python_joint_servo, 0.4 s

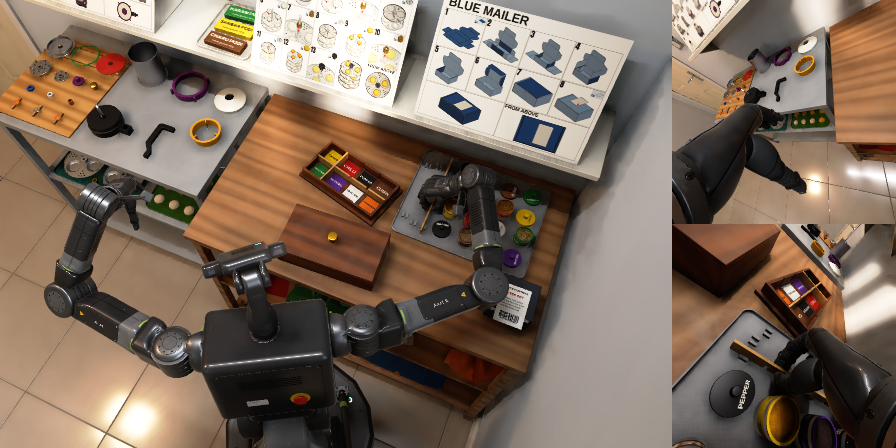R joints 90 80 -65 76 118 -82 -63, 496 -490 31, 0 0 -100, 52 86 0, 6, tips 15 36 124, 24 57 126, 7 57 125, -10 41 66, -22 39 60. L joints 97 58 -30 111 75 -116 38, 479 327 229, 0 0 -100, -100 0 0, 96, tips 15 12 123, 21 -106 124, 4 -106 125, -13 -107 122, -28 -104 102. Torso joints 129. Base. Camera -338 -150 1471, 49 -3 -87, -11 -99 -3
right.servo_j([1.568, 1.392, -1.137, 1.327, 2.056, -1.436, -1.099])
right.gripper.move(0.006)
right.move_thumb(0.015, 0.036, 0.124)
right.move_index(0.024, 0.057, 0.126)
right.move_middle(0.007, 0.057, 0.125)
right.move_ring(-0.010, 0.041, 0.066)
right.move_little(-0.022, 0.039, 0.060)
left.servo_j([1.702, 1.009, -0.531, 1.929, 1.310, -2.017, 0.655])
left.gripper.move(0.096)
left.move_thumb(0.015, 0.012, 0.123)
left.move_index(0.021, -0.106, 0.124)
left.move_middle(0.004, -0.106, 0.125)
left.move_ring(-0.013, -0.107, 0.122)
left.move_little(-0.028, -0.104, 0.102)
torso.move(0.129)
base.move(0.000, 0.000, 0.000)

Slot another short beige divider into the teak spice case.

right.gripper.move(0.000)
right.move_thumb(0.016, 0.041, 0.124)
right.move_index(0.023, 0.052, 0.125)
right.move_middle(0.007, 0.054, 0.126)
right.move_little(-0.021, 0.039, 0.060)
base.move(0.000, 0.000, 0.001)
